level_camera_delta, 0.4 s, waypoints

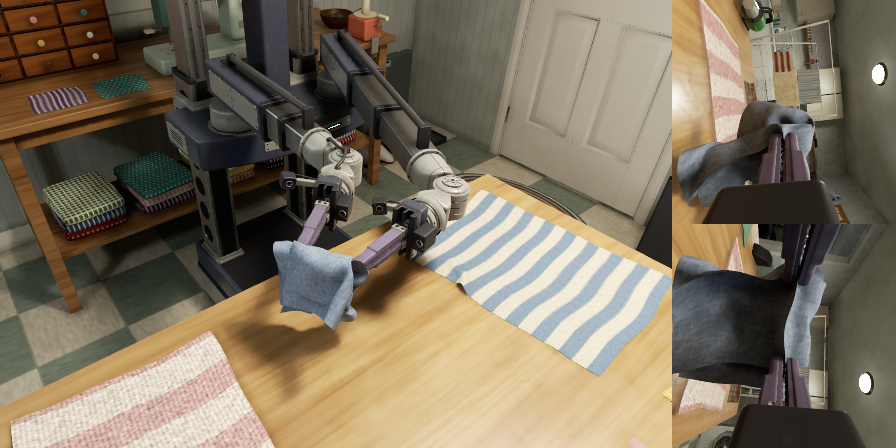R -45 468 578, -27 -2 -96, 6 -100 1, 2. L 36 468 533, -66 -2 -75, 0 -100 3, 2. Camera 1417, 0 60 80, 100 -1 0

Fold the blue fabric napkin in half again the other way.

R535531555513500492498 L535531554513500493498
